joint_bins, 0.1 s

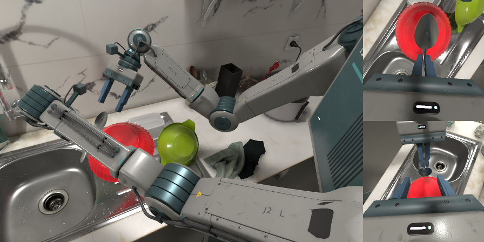R joints 37 3 86 -133 104 -57, 686 -120 1076, 18 68 -71, 97 -25 0, 62. L joints 50 -16 52 18 -104 92, 713 -36 1001, -13 -45 -88, -96 26 0, 6. Torso joints 860. Camera 344 347 1523, 17 -72 -67, -95 -31 9

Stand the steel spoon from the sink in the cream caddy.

128 126 126 125 126 126 145 128 128 128 128 128 128 11 128
